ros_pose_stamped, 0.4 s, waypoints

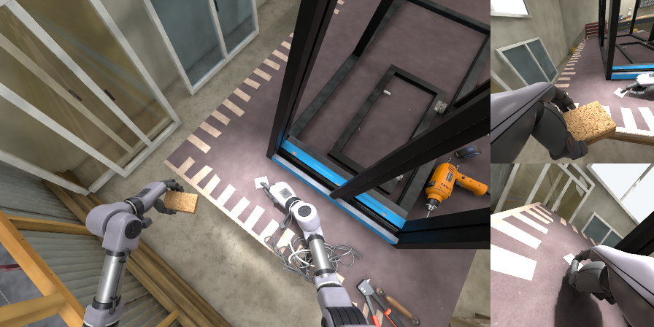R 428 -117 -6, 20 13 -97, 82 53 24, 0, tips 33 78 95, 26 110 122, 5 40 64, -11 38 58, -27 36 54. L 370 231 175, -7 -41 -91, -99 17 0, 57, tips 15 -10 124, 24 -82 125, 5 -82 125, -14 -83 122, -34 -76 110. Base. Camera 216 -1 908, 36 0 -93, -1 -100 0
right_pose: {position: {x: 0.4279, y: -0.1165, z: -0.0061}, orientation: {x: 0.475, y: 0.872, z: 0.107, w: 0.055}}
right_gripper: {position: 0.0000}
right_thumb: {thumb_x: 0.0331, thumb_y: 0.0781, thumb_z: 0.0950}
right_index: {index_x: 0.0264, index_y: 0.1099, index_z: 0.1215}
right_middle: {middle_x: 0.0050, middle_y: 0.0403, middle_z: 0.0639}
right_ring: {ring_x: -0.0113, ring_y: 0.0378, ring_z: 0.0584}
right_little: {little_x: -0.0268, little_y: 0.0360, little_z: 0.0541}
left_pose: {position: {x: 0.3702, y: 0.2310, z: 0.1753}, orientation: {x: 0.628, y: -0.748, z: 0.139, w: 0.165}}
left_gripper: {position: 0.0571}
left_thumb: {thumb_x: 0.0151, thumb_y: -0.0100, thumb_z: 0.1245}
left_index: {index_x: 0.0237, index_y: -0.0818, index_z: 0.1253}
left_middle: {middle_x: 0.0050, middle_y: -0.0823, middle_z: 0.1255}
left_ring: {ring_x: -0.0140, ring_y: -0.0826, ring_z: 0.1215}
left_little: {little_x: -0.0342, little_y: -0.0762, little_z: 0.1096}
base: {forward: 0.0000, left: 0.0000, turn_left: 0.000}

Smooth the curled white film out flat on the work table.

right_pose: {position: {x: 0.4346, y: -0.0999, z: -0.0085}, orientation: {x: 0.474, y: 0.872, z: 0.107, w: 0.056}}
right_thumb: {thumb_x: 0.0335, thumb_y: 0.0789, thumb_z: 0.0947}
right_index: {index_x: 0.0264, index_y: 0.1086, index_z: 0.1219}
right_middle: {middle_x: 0.0050, middle_y: 0.0400, middle_z: 0.0635}
right_ring: {ring_x: -0.0110, ring_y: 0.0378, ring_z: 0.0583}
right_little: {little_x: -0.0265, little_y: 0.0361, little_z: 0.0540}
left_pose: {position: {x: 0.3701, y: 0.2314, z: 0.1754}, orientation: {x: 0.628, y: -0.747, z: 0.139, w: 0.165}}
left_gripper: {position: 0.0421}
left_thumb: {thumb_x: 0.0165, thumb_y: -0.0280, thumb_z: 0.1225}
left_index: {index_x: 0.0247, index_y: -0.0708, index_z: 0.1243}
left_middle: {middle_x: 0.0050, middle_y: -0.0774, middle_z: 0.1245}
left_ring: {ring_x: -0.0160, ring_y: -0.0805, ring_z: 0.1208}
left_little: {little_x: -0.0345, little_y: -0.0759, little_z: 0.1096}
